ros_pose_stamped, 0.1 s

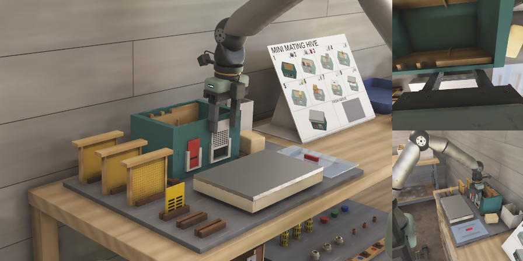R 60 -567 126, 0 -5 -100, -100 -1 0, 63. Base. Camera 1129 364 554, -69 -66 -30, -70 72 3
pose: {position: {x: 0.0599, y: -0.5673, z: 0.1258}, orientation: {x: 0.709, y: -0.705, z: 0.018, w: 0.020}}
gripper: {position: 0.0631}
base: {forward: 0.0000, left: 0.0000, turn_left: 0.000}

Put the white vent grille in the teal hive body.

pose: {position: {x: 0.0598, y: -0.5673, z: 0.1048}, orientation: {x: 0.709, y: -0.705, z: 0.018, w: 0.020}}
gripper: {position: 0.0580}
